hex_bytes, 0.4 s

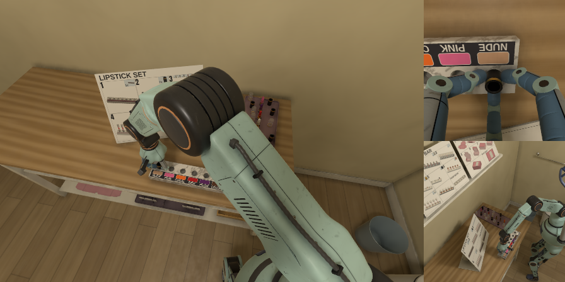R -210 703 362, 0 100 0, -73 0 68, 20, tips 0 -20 146, 16 9 146, -14 7 146. Base. Head -3 56. Camera 746, 0 83 56, 100 0 0

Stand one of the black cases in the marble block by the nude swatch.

7FF8017CF800800800D138008017FA8008008008008057FB800800800800800
